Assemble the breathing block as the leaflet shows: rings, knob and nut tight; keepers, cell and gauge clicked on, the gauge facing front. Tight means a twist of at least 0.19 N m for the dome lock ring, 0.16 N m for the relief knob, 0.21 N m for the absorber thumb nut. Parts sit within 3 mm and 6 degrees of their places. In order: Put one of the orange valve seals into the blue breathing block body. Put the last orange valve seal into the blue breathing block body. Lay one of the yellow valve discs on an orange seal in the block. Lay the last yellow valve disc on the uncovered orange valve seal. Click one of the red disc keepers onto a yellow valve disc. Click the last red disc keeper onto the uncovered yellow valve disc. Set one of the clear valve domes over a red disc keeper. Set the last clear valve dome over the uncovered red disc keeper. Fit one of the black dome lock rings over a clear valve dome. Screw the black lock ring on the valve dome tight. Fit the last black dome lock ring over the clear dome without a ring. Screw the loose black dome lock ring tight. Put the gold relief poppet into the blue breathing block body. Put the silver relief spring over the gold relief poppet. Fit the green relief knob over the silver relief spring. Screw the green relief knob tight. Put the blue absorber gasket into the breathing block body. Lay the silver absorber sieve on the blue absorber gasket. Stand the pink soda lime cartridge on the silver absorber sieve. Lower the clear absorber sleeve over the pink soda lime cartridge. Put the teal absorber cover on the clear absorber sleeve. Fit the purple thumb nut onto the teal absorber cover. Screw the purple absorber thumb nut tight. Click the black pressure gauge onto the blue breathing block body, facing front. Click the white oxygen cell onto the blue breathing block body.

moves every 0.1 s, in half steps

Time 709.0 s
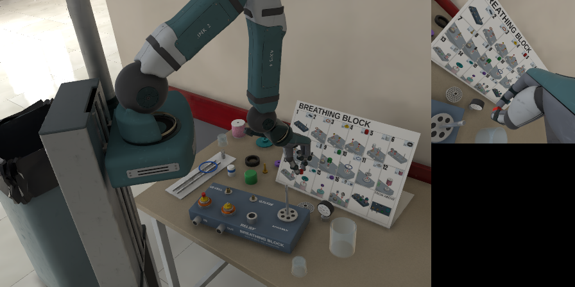C533 R542689501509599485583501556001t515535624i516557625m507545563e517549490

B492501481
R500500500 B497501494
R502500502 B498500505
B496500517
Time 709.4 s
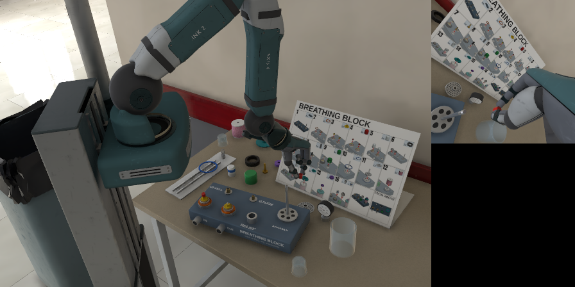C533 R541689498509599485584501554001t515535624i516557625m507545563e515548488

B493500529
B491500541
R496500501 B488500552
R498500502500498500500 B485500561
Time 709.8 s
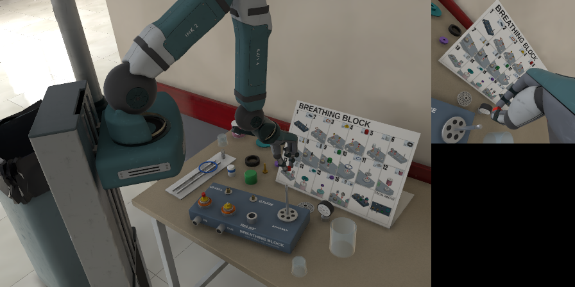C533 R533689510510599486578501563001t515535624i516557625m507545563e508548496

B484499568
B483499575
R500500500 B481499579
B480499581
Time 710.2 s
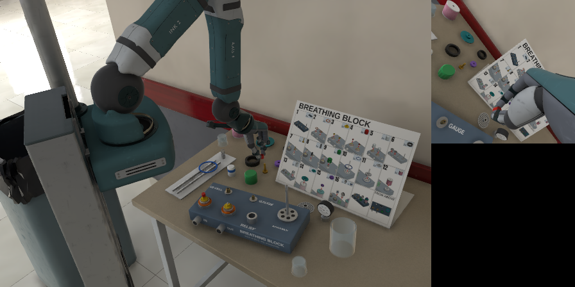C533 R513689528513598489562501578001t515535624i516557625m507545563e492548510

B481499583
B481499582
B482499578
B483499573
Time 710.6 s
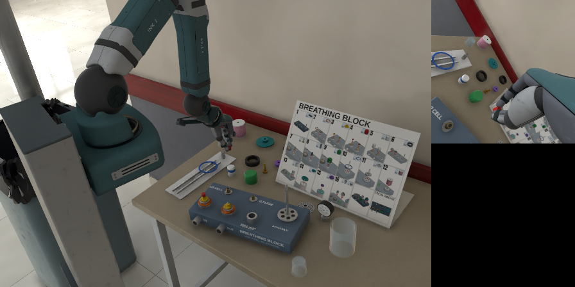C533 R488689543515598492542501591001t515535624i516557625m507545563e472548521

B484499567
B486499558
B489499548
R502500500 B491500537
